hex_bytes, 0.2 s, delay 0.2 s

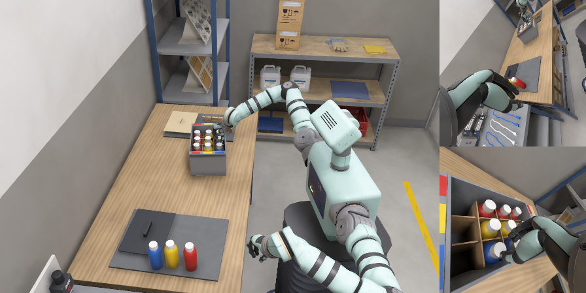R -18 1137 1588, 1 100 -1, -65 2 76, 32, tips 13 17 104, 18 62 105, 3 62 105. L 109 966 730, -5 100 3, 60 6 -80, 12, tips 12 -27 105, 17 -52 105, 4 -51 106. Base. Camera 1307, -1 60 80, 100 1 0

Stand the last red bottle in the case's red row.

9AB6B479680183577A7418007EF800800800800800800800800800800800800800DAB800800800800800800800800800800800800
